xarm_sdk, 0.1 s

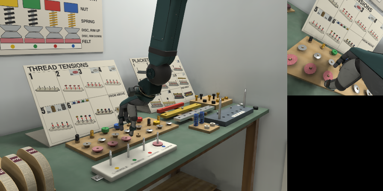R 631 59 54, 3 15 -99, 99 -13 1, 28, tips 15 17 125, 15 76 126, 6 43 74. Camera -18 574 341, 72 -66 -20, -68 -74 0
arm.set_servo_cartesian([631.3, 58.9, 54.4, 179.1, -8.6, 82.8])
arm.set_gripper_position(247)
arm.move_thumb(15.3, 16.9, 124.6)
arm.move_index(15.1, 76.1, 125.5)
arm.move_middle(6.4, 43.4, 74.0)

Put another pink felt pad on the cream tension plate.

arm.set_servo_cartesian([631.4, 59.0, 48.3, 179.0, -8.5, 82.7])
arm.set_gripper_position(246)
arm.move_thumb(15.0, 16.7, 124.6)
arm.move_index(15.1, 76.7, 124.7)
arm.move_middle(6.4, 43.5, 74.2)
